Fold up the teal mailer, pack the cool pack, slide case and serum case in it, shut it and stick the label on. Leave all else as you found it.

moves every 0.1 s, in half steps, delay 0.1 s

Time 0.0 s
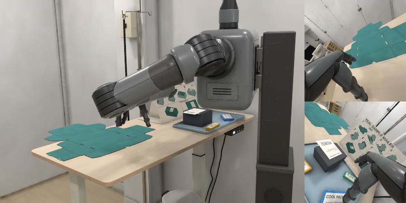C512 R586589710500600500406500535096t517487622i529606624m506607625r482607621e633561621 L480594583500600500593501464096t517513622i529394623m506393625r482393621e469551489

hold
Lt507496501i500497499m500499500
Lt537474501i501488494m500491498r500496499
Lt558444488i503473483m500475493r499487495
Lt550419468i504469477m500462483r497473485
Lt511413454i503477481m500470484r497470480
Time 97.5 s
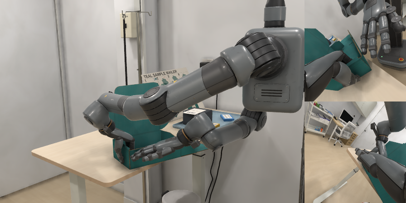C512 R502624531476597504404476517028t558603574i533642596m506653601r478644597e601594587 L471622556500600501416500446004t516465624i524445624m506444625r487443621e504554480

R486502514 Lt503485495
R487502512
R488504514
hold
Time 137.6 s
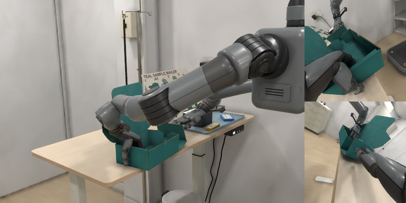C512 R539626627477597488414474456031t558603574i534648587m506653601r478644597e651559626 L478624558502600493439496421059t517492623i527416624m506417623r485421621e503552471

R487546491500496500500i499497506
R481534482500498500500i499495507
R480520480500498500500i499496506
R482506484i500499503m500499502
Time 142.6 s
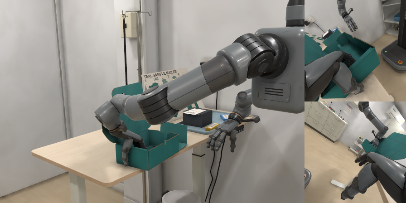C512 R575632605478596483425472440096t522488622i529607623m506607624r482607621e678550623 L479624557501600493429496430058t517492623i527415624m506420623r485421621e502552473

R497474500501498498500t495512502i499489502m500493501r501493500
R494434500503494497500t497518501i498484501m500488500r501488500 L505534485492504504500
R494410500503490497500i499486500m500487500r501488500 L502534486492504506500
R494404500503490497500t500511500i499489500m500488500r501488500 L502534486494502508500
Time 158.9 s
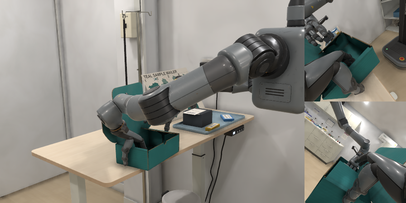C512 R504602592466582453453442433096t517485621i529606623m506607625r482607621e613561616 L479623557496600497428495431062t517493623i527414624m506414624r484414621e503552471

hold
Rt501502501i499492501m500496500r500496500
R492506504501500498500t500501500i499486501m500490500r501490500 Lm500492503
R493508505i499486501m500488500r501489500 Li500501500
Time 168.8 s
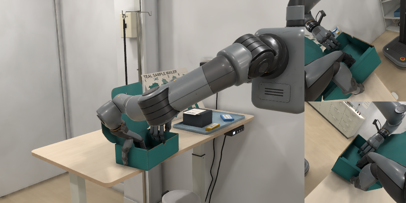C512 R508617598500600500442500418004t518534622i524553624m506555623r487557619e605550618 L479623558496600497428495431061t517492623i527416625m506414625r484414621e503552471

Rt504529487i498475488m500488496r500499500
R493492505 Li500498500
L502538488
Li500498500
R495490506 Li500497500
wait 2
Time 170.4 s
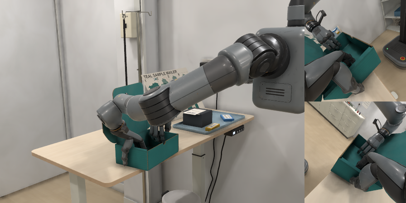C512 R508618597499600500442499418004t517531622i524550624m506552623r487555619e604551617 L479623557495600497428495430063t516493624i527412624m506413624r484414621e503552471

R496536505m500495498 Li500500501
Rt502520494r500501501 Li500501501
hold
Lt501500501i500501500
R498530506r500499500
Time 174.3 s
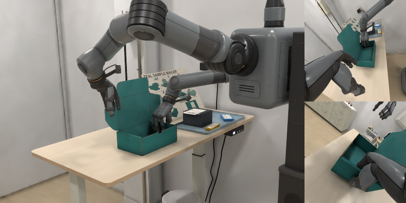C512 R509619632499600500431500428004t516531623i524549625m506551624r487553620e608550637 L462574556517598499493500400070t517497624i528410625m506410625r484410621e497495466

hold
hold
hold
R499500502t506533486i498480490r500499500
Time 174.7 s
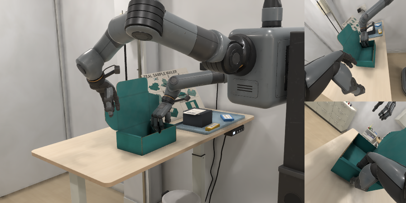C512 R509619633499600500431500428004t516531623i524550625m506551624r487553620e608550637 L462574557517598499493500400070t517497624i528410625m506410625r484410621e497495466

Rt502515496i499491497m500495498
Rt499500500i500501500m500501500r500501500
Rt500499500
Rt500499499i500505501m500502499r500502500
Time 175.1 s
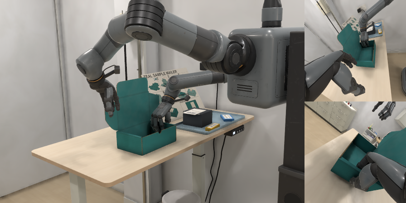C512 R509619633500600500431500428007t516527623i524550625m506552624r487554620e608550637 L462574557517598499492500400070t517497624i528410625m506410625r484410621e496495467

Rt500500499i500504501m500502500r500503500
R500502500t500498499i501506500m500504500r500504500 L500500500
Rt501493500i502519499m500513501r499510501
Rt501487500i502525497m500514500r499513501
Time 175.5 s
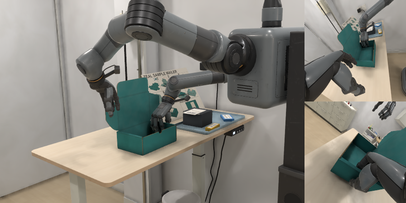C512 R509619633500600500431500428012t516526622i524553625m506555624r486557620e608550637 L462574557517598499492500400070t517497624i528410625m506410625r484410621e497495467

Rt501486501i502523500m500516501r499516501
Rt500485501i502518501m500519501r498517500
Rt500484500i501515501m500521500r498520500
Rt500486500i501513500m500518500r499516500
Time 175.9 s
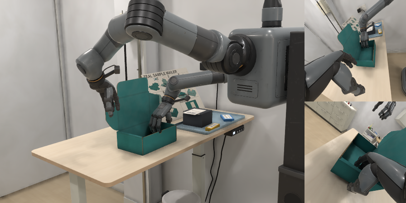C512 R509619633500600500431500428055t517509624i527581625m506578625r485578621e608550637 L462574557517598499492500400070t517497624i528410625m506410625r484410621e497495467

Rt500493500r499511500
Rt500499500
Rt500503500
hold
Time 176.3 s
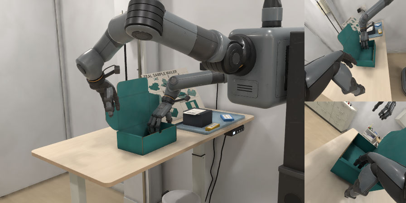C512 R508619633500600500431500428075t517500623i528591625m506592625r483592621e608550637 L462574557517598499492500400070t517497624i528410625m506410625r484410621e497495467

R501478498
R504450498
R510416503
R519390508500504500500
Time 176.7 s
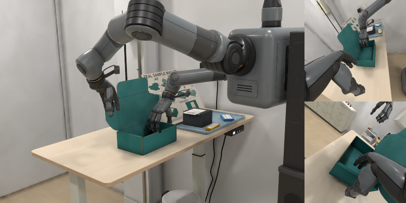C512 R509608633500600500431500428074t517501623i528591625m506592625r483592621e611546640 L462574557518598499492500400070t517497624i528410625m506410625r484410621e497495467

R547402532500512500500e561454536
R579438559498518499500e589464534
R597468577498522499500e603478524
R603486585498524499500e606482514
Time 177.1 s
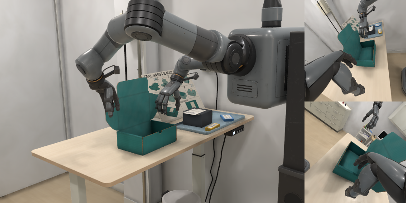C512 R524593644499600501422500437074t517501623i528592625m506592625r483592621e629539647 L462574557518598499492500400070t517497624i528410625m506410625r484410621e497495467

R605492589498526499500e603478506
R603492585498526499500e596478498 L500500500
R600492583498526499500e589476491
R602494584498524499500e578474488
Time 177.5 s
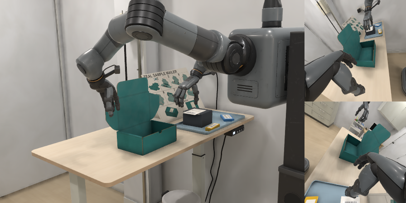C512 R547591663499600500411499454074t517501623i528592625m506592625r483592621e651534647 L462574557518598499492500400070t517497624i528410625m506410625r484410621e496495467

R602492587501524498500e571472484
R602492587501526498500e565470482
R603492585498526499500e554470483
R602492584498526499500
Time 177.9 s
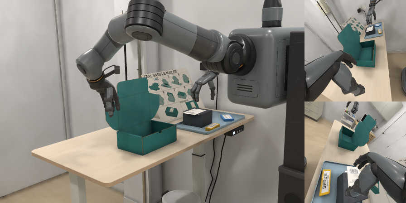C512 R570589682499600500404499472074t517501623i528592625m506592625r483592621e665527643 L462574557518598499492500400070t517497624i528410625m506410625r484410621e496495467

R603492585501526498500
R603492585501526498500
R603492585498526499500
R602492584498524499500
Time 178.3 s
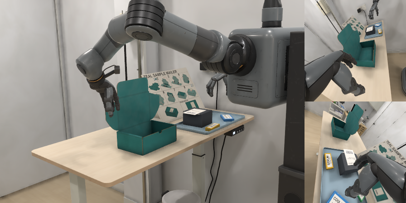C512 R593587701499600500400499492074t517501623i528592625m506592625r483592621e673524639 L462574557518598499492500400070t517497624i528410625m506410625r484410621e497495467

R571496558501518498500
R527498523
hold
R496498499
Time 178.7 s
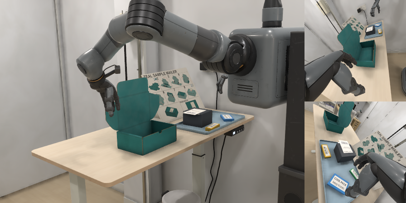C512 R603586708500600500400500500074t517501623i528592625m506592625r483592621e674523639 L462574557517598499492500400070t517497624i528410625m506410625r484410621e497495467

hold
R500506500 L501506498
R503522500e499512502 L503520500e500518500
R503538500e499530502 L500536500e500538500
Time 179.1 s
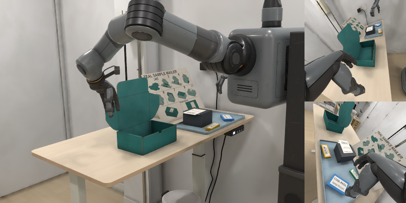C512 R603590708500600500400500500074t517501623i528592625m506592625r483592621e674524639 L462578557517598499492500400070t517497624i528410625m506410625r484410621e496497466

R500548500e499544502 L499548502e498548499
R497544500e499542502 L499546502e498546499
R498546499e499544502 L500546500e498546499
R500540500e500542500 L500538500e500540500
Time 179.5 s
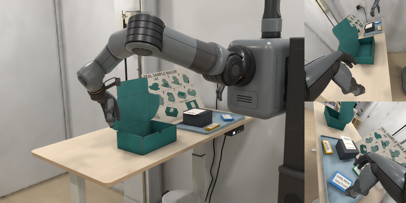C512 R602599708500600500400500500074t517501623i528592625m506592625r483592621e674534639 L462587557518598499492500400070t517497624i528410625m506410625r484410621e496508466

R501528498e500534500 L501528498e503528503
Re501518498 L500512500e503516503
R503500500
hold
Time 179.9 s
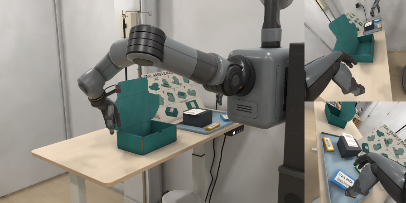C512 R602602708500600500400500500074t517501623i528592625m506592625r483592621e674538639 L462590557517598498492500400070t517497624i528410625m506410625r484410621e497512467

R498500499
L501502498
R497506500
R494530498
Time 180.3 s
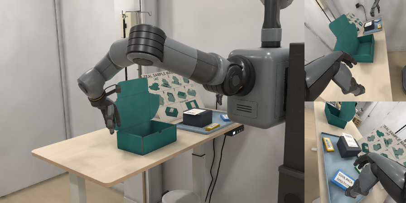C512 R602603708500600500400500500074t517501623i528592625m506592625r483592621e674539639 L462590557517598499492500400070t517497624i528410625m506410625r484410621e497511467

R491552495
R493560496
R498560499
R498554499500498500500
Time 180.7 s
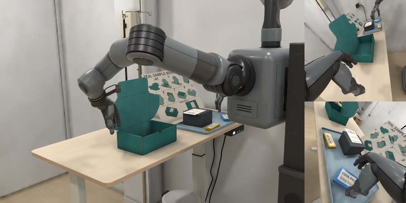C512 R601615708500600500400500499074t517501623i528592625m506592625r483592621e672544640 L462590557517598499492500400070t517497624i528410625m506410625r484410621e497511467

R500542500
R501532498500500500500
R501522498
R500510500
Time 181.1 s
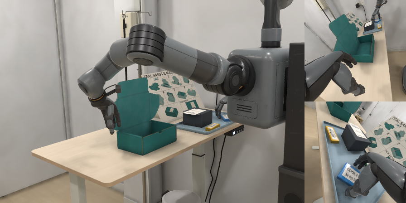C512 R601623708500600500400500499074t517501623i528592625m506592625r483592621e670548640 L462590557517598499492500400070t517497624i528410625m506410625r484410621e497511467

hold
R500500500
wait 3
R501498498
R504496495
R504496495
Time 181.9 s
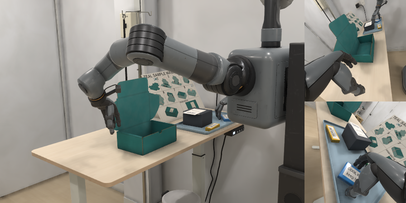C512 R601623707500600500400500499074t517501623i528592625m506592625r483592621e671548640 L462590557518598499492500400070t517497624i528410625m506410625r484410621e497511467

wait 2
Rt500502500i500499500r500499500
Rt500507500i499493500m500494500r501494500
Rt500512500i499488500m500488500r501488500
Rt500513500i499487500m500488500r501488500
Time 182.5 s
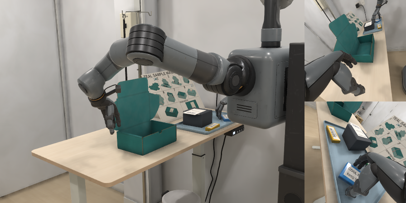C512 R601622707500600500400500499066t517505623i527587625m506588625r484588621e671548640 L462590557518598499492500400070t517497624i528410625m506410625r484410621e497511467

Rt500504500i500498500m500500499r501494500
Rt501517498i499493499m500498499
Rt502532494i499485498m500494498r500496499
Rt503539490i498479496m500490498r500495499
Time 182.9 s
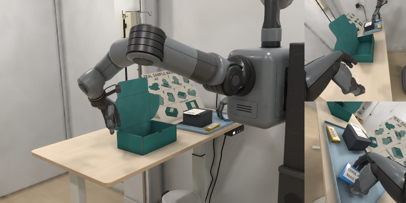C512 R601622707500600500400500499054t517512623i527582624m506583624r484582621e671548640 L462590557517598499492500400070t517497624i528410625m506410625r484410621e497511467

Rt503537491r500494499
Rt503539489i498476495m500487498
Rt503537490i498477496m500488498
Rt503534492i498479497m500489499
Rt502531494i499481498m500491499r500495500
Rt502527495i499484498m500492499
Rt502524496i499485498m500493499r500496500
Rt502522496i499487498
Rt502521497m500494499r500497500
R502482501t502522497
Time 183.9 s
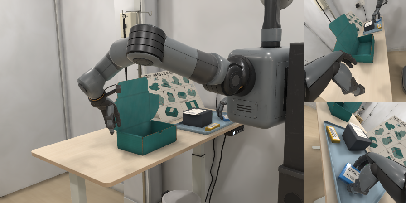C512 R601622707500600500400500499053t517512623i527581625m506582624r484582621e671548640 L462590557517598499492500400070t517497624i528410625m506410625r484410621e497511467

R502454501t502525496i499485498m500493499r500496500
R497418497t502528495i499484498m500492499e511456499
R491390492500498500500t502530494r500496499e514444496
R468396473500494500500i499483498
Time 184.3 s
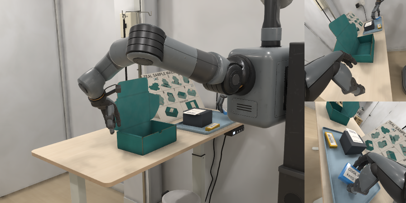C512 R601606707500600500400500499053t517512624i527581625m506581625r484582621e674539639 L462590557518598499492500400070t517497624i528410625m506410625r484410621e496511466

R439430443500486500500
R414462425499480502500
R404486416497478500500
R401498413498478499500t503528495
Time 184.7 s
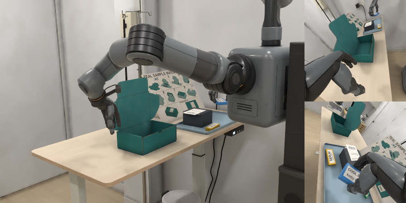C512 R584596691500600500401500486053t516512624i527581625m506581625r484582621e673537640 L462590557518598499492500400070t517497624i528410625m506410625r484410621e496511466

R402498411500480500500e470512517
R403498410499480502500e463512519
R405498411499478502500i499485498r500496500
R404498413500478503500
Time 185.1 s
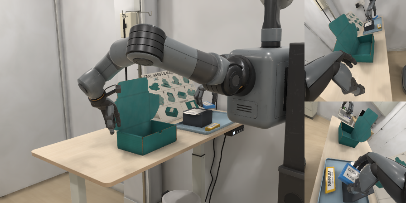C512 R560596670500600499405500468053t517512624i527581625m506581625r484582621e664541644 L462590557517598499492500400070t517497624i528410625m506410625r484410621e497511467

R404498413502480501500
R402498411500480500500t502527496
R404500413499478502500e418518517
R404498413499478502500
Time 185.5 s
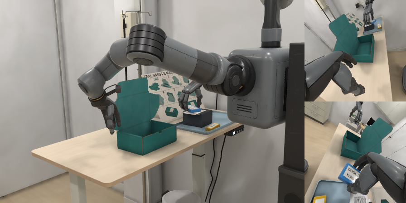C512 R541596653501600499411500455053t517512624i527581625m506581625r484582621e648547648 L462590557517598498492500400070t517497624i528410625m506410625r484410621e497511467

R404498413502478501500
R405498411502480501500t503529494i499484497
R405498411499480502500t503530493i499483497m500492498
R404498413499480502500e396504483
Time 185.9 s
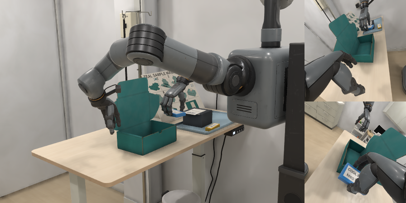C512 R519596634501600499419500441052t517512624i527581625m506581625r484582621e626551648 L462590557517598498492500400070t517497624i528410625m506410625r484410621e497511467

R403498410500478503500
R404500413502478501500
R405502414502480501500
R417526424500482503500t503528495i499484498
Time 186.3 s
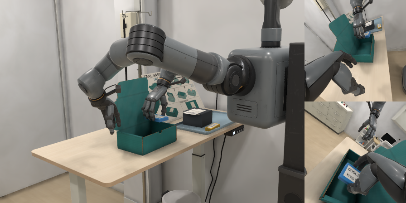C512 R498596614501600500430501429052t517512623i527581625m506581624r484582621e600551639 L462590557517598498492500400070t517497624i528410625m506410625r484410621e497511467

R437566441500486503500t503527495i499485498m500493499
R463596466500492503500t502526496e455534457 L502498501
R488608490t502525496i499486498
R502588501t502524496
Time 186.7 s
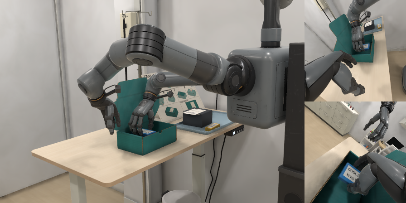C512 R488615605501600500436500424053t517512624i527581625m506581624r484581621e589558629 L462590557518598499492500400070t517497624i528410625m506410625r484410621e497511467

R503554503m500494499r500497500
R503524503t502525496
R502508501t502527495i499485498m500493499
R500502500
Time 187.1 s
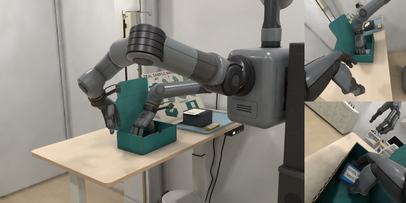C512 R488622605500600500435500424053t517512624i527581625m506581624r484582621e589561627 L462590557517598499492500400070t517497624i528410625m506410625r484410621e497511467

hold
Rt502526496i499485498
Rt501513499i500493500m500497500r500498500
Rt500499500i500501500m500501500r500501500
hold
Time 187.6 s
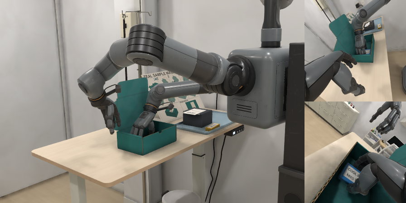C512 R488623605500600500435500424055t517511624i527581625m506582625r484582621e589561627 L462590557518598499492500400070t517497624i528410625m506410625r484410621e497511467

Rt500499500i500502500m500502500r500502500
Rt500499500i500502500m500502500r500503500
Rt500497500i500503500m500503500r500504500
Rt500492500i501507500m500508500r499508500
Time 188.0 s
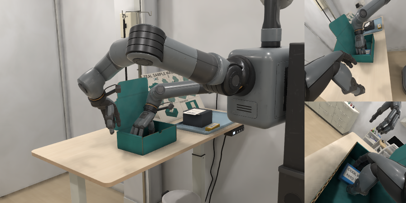C512 R488623605500600500435500424059t517509624i527584625m506585625r484585621e589561627 L462590557518598499492500400070t517497624i528410625m506410625r484410621e497511467

Rt500494500i501506500m500505500r500505500
Rm500503500
hold
R500484500
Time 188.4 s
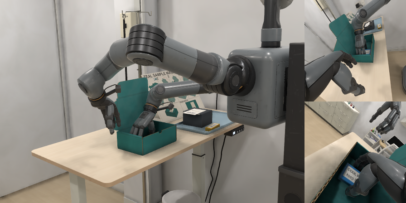C512 R488623605500600500435500424071t517503624i528590625m506590625r484590621e589561627 L462590557518598499492500400070t517497624i528410625m506410625r484410621e497511467

R500460500
R500426503
R503394505e505450525
R520394525500506500500
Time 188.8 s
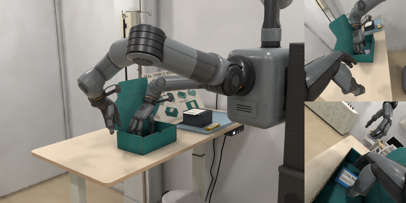C512 R488607606500600500435500424071t517503624i528590625m506590625r484590621e590555631 L462590557518598499492500400070t517497624i528410625m506410625r484410621e497511467

R548420554498516499500
R570452581498524499500
R583484594498528499500
R586498599498528499500e600494543
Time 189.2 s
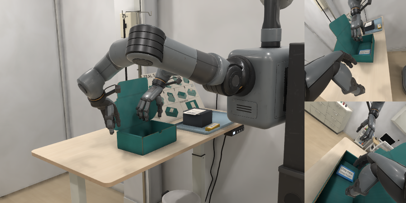C512 R504595624499600500422499438071t517503624i528590625m506590625r484590621e608551643 L462590557518598499492500400070t517497624i528410625m506410625r484410621e497511467

R586502599500528497500e602488534
R584502595501530498500
R581502593500528500500
R580500597498528499500
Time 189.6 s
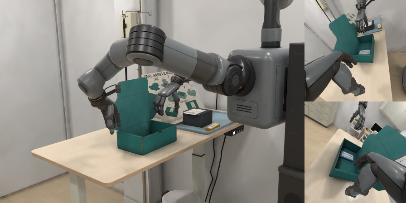C512 R521595643499600500411499454071t517503624i528590625m506590625r484590621e630549649 L462590557518598499492500400070t517497624i528410625m506410625r484410621e497512467

R579502601500528497500
R577502604500530497500e572482498 L500500500
R572500603500530500500e561482497
R571500605500528500500e552486494
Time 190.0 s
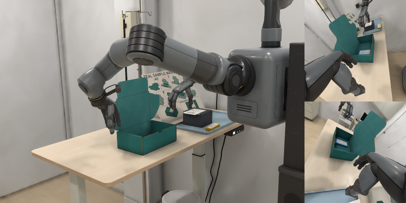C512 R538595666499600500403499475071t517503624i528590625m506590625r484590621e646546648 L462590557518598499492500400070t517497624i528410625m506410625r484410621e497511467

R572502606501528498500e541484495
R572502606500528497500
R571502608500528500500
R570500606500530500500
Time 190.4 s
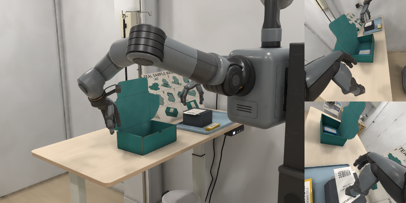C512 R554596689499600499400499497071t517503624i528590625m506590625r484590621e654544647 L462590557518598499492500400070t517497624i528410625m506410625r484410621e497511467

R571500605501530498500
R572500606501528498500
R572502606501528498500e496494502
R565518597501530498500e490498502
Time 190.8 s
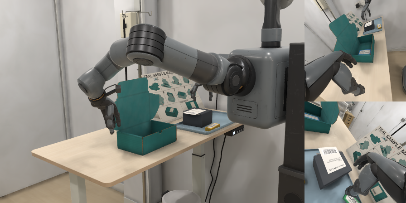C512 R570596713500600499402500519071t517503624i528590625m506590625r484590621e655543647 L462590557517598499492500400070t517497624i528410625m506410625r484410621e497511467

R555538584501532498500
R537540552501524498500
R516520521
R500504503502502501500
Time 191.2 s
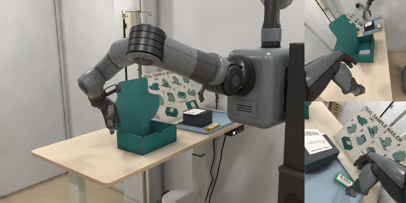C512 R579602725500600499406500535071t517503624i528590625m506590625r484590621e653545647 L462590557517598498492500400070t517497624i528410625m506410625r484410621e497511467

hold
hold
hold
R510528488t500504500i500497500m500497500r500497500
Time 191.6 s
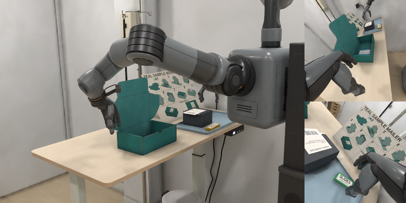C512 R578602725500600500406500535071t517503624i528590625m506590625r484590621e653546647 L462590557517598499492500400070t517497624i528410625m506410625r484410621e497511467

R521554476t500509500i499492500m500495500r501492500
R522564474t500505500i499490500m500495500r501491500
R520562480t500504500i500496500m500495500r500496500
R510552488t500504500i500497500m500495500r500497500
